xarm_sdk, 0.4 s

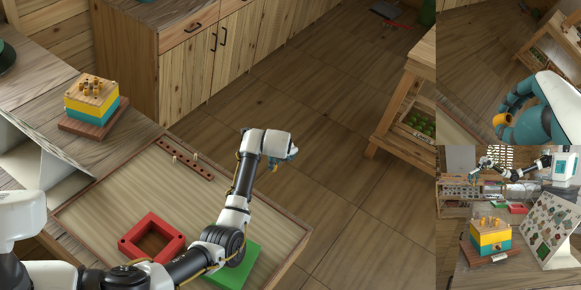R 540 -618 231, 1 0 -100, 84 -54 0, 15, tips 15 29 124, 23 57 125, 6 60 125, -10 42 56, -22 41 51. Base. Camera -379 -262 1288, 68 -12 -72, -8 -99 10
arm.set_servo_cartesian([540.4, -617.5, 230.5, 179.8, -0.2, 57.6])
arm.set_gripper_position(130)
arm.move_thumb(14.7, 29.2, 124.4)
arm.move_index(23.3, 57.4, 125.2)
arm.move_middle(6.1, 60.4, 125.1)
arm.move_ring(-9.8, 42.3, 56.5)
arm.move_little(-21.7, 41.4, 51.5)
base.move(0.0, 0.0, 0.0)

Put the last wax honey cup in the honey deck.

arm.set_servo_cartesian([547.4, -612.5, 229.8, 180.0, 0.3, 57.6])
arm.set_gripper_position(0)
arm.move_thumb(15.6, 37.9, 122.7)
arm.move_index(22.6, 53.8, 124.5)
arm.move_middle(5.9, 56.5, 123.0)
arm.move_ring(-10.2, 41.8, 56.9)
arm.move_little(-21.0, 40.6, 52.1)
base.move(43.3, 70.4, 11.4)
